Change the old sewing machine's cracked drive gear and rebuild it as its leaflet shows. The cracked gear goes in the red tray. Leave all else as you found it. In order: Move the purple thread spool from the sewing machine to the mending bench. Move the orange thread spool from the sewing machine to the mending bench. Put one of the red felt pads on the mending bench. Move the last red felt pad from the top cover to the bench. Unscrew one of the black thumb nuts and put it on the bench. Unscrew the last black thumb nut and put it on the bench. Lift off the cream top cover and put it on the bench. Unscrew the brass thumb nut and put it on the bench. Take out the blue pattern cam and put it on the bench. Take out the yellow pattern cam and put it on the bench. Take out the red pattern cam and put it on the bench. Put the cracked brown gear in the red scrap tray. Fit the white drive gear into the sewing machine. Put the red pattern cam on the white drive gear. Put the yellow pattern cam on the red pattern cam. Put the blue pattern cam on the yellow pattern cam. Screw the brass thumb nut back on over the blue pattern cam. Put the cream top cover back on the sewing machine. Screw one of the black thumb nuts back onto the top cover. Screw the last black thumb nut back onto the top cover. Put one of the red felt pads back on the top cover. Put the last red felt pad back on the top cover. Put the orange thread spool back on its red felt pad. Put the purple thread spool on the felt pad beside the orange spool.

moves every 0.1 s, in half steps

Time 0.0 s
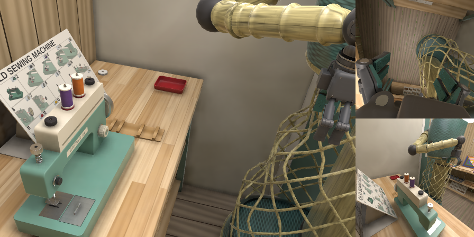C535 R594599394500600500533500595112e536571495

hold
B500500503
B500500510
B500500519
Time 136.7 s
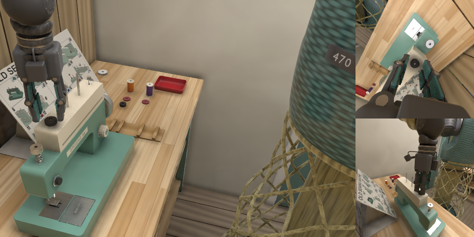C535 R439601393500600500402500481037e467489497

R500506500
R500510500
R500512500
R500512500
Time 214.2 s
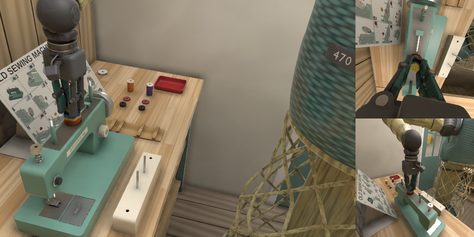C535 R443612415500600500597500474021e482501516

R501492498502402501500
R501494498500400500500
R501494498500402500500
R500494500500402500500
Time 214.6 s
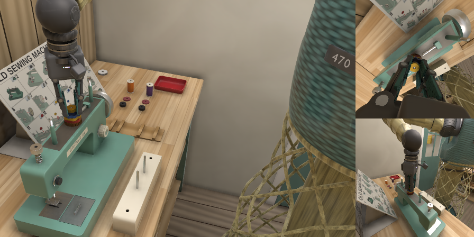C535 R443612415500600500588500548021e481500516

R500492500500402500500
R500492500500404500500
R501492498500402500500e501498503
R501492498500402500500
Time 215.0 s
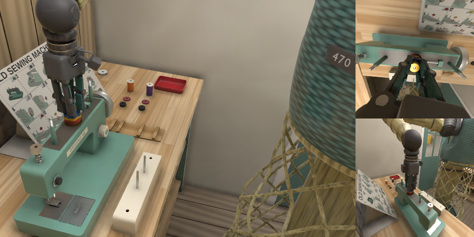C535 R443612415500600500531500595021e481499515

R501492498500402500500
R501492498500402500500
R501492498500404500500
R501492498500402500500
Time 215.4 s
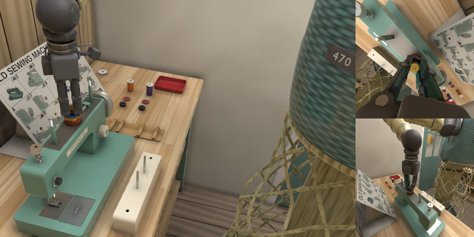C535 R443612415500600500458500591021e480498515

R501494498500402500500e503500503
R501494498500428500500
R500494500500468500500
hold
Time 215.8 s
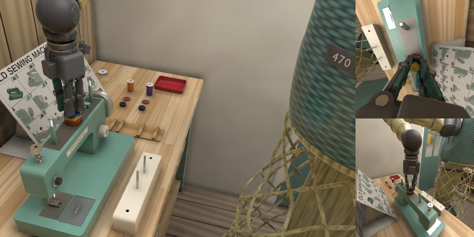C535 R443612415500600500424500565021e480498514

hold
R501496498
R501498498500500500515
R501500498500500500514
hold
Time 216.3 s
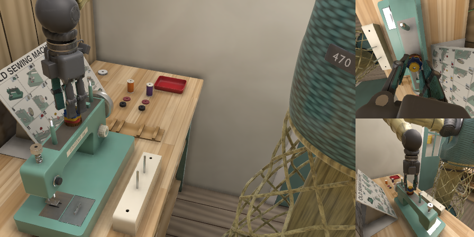C535 R443612415500600500424500565035e480497514

R502500501
R502500501500508500500
R502500501500542500500
R501500498500580500500
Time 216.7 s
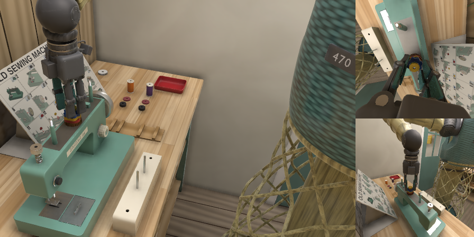C535 R443612415500600500434500575035e481498515

R501498498500596500500
R501498498500598500500
R501498498500598500500
R503500499500598500500e502510505
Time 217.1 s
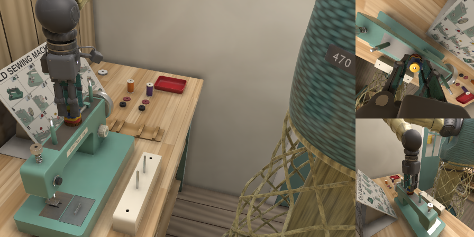C535 R443612415500600500503500600035e481498515

R503500499500598500500
R500500500500598500500
R500500500500596500500
R501500498500598500500
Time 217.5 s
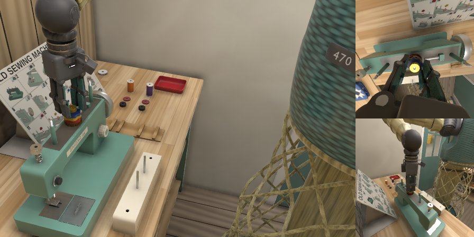C535 R443612415500600500570500571035e481500515

R503500499500598500500e502510505
R503498499500598500500
R502498501499598502500
R500500500500598500500
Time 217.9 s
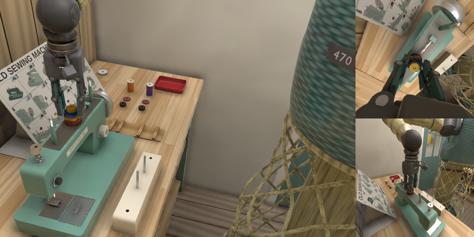C535 R444612415500600500600500504035e482501516

R501500498500598500500
R501498498500598500500
R501498498500598500500e503510503
R500498500500598500500
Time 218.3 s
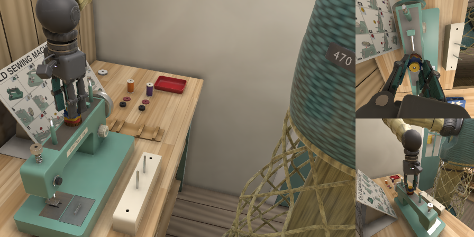C535 R443612415500600500575500434035e482502517

R502500501500598500500
R501498498500598500500
R501498498500598500500
R501498498500598500500
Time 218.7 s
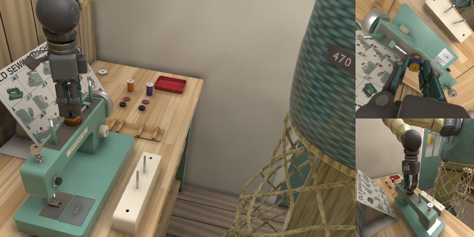C535 R443612415500600500509500400035e482503517

R503500499500596500500
R503500499502596501500
R501500498502598501500e501508503
R501498498500598500500
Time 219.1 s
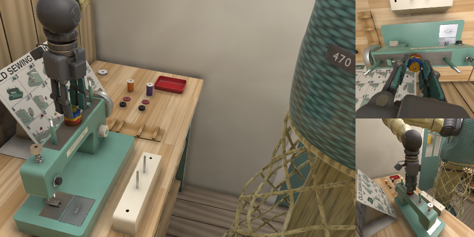C535 R444612415500600500439500421035e482504517

R500498500500598500500
R500498500500598500500
R501500498500598500500
R501500498500572500500
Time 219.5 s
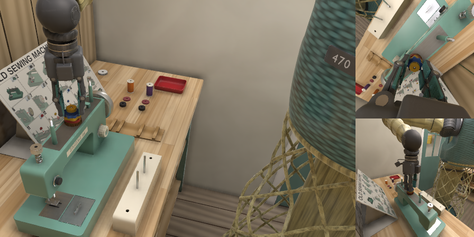C535 R443612415500600500401500484035e483505518

R501500498500532500500
hold
hold
R501504498500498500477
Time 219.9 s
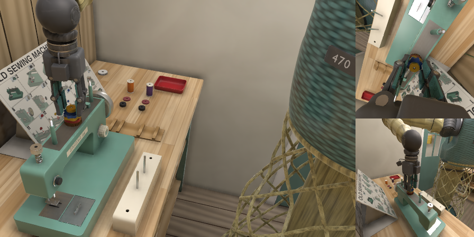C535 R443612415500600500400500498035e482505518

hold
hold
hold
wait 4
R501496498
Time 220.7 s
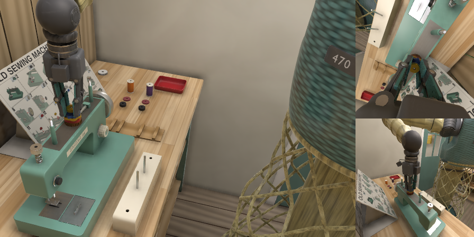C535 R443613415500600500400500498020e482505517

R501494498
hold
hold
R503490499
R503486499500494500500
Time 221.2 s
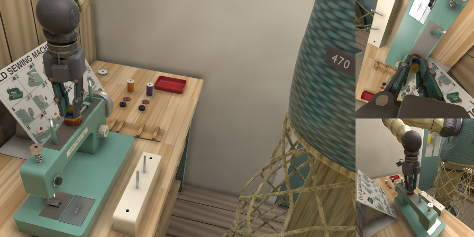C535 R443613415500600500400500497020e482505517

R503486499500458500500
R503486499500420500500
R503486499501404503500
R501486498501402503500
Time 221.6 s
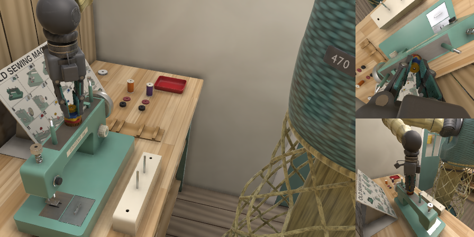C535 R444613415500600500418500442020e482504517

R501486498500402500500
R501486498500400500500
R501486498502400501500e503500503
R501486498501402503500
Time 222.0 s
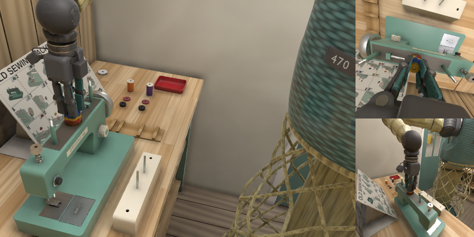C535 R444613415500600500480500402020e482503517

R501486498499402502500
R500486500500400500500
R498486499500402500500
R498486499499402502500
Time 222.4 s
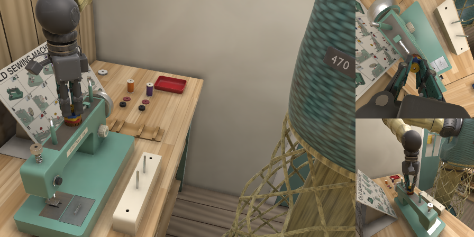C535 R443613415500600500553500415020e482502516

R498486499499402502500
R498486499499402502500
R499486497500402500500
R499488497500402500500e501498503
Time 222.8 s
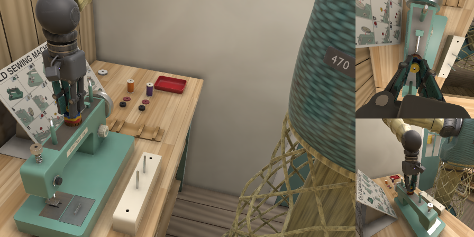C535 R443613415500600500597500474020e481501516

R499488497499402502500
R501488498499402502500
R501488498500402500500
R501488498500400500500
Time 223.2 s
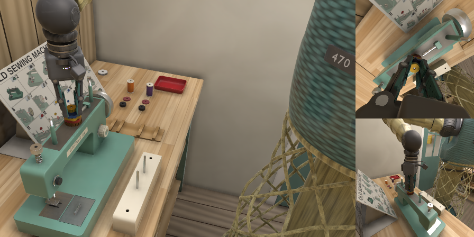C535 R443613415500600500588500547020e481500516

R501488498500402500500
R501488498500402500500
R501486498500402500500e505500504
R501488498500402500500
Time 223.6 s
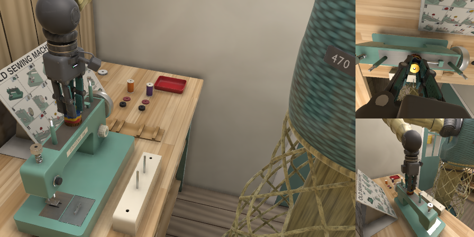C535 R443613415500600500532500595020e481499515

R501488498500400500500
R501488498500402500500
R501488498500402500500
R501488498500402500500
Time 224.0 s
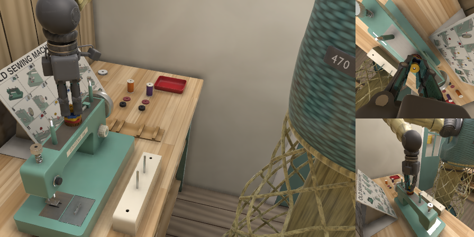C535 R443613415500600500458500591020e480498514

R503488499500402500500e505500504
R502488501500428500500
R502488501500468500500
hold
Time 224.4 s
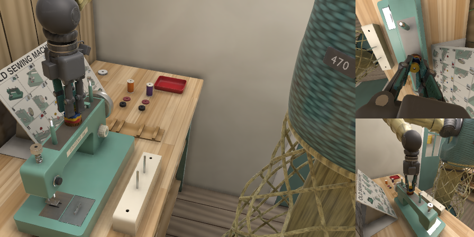C535 R443613415500600500424500565020e481498515

hold
R503492499
R503494499500502500514
R503496499
hold
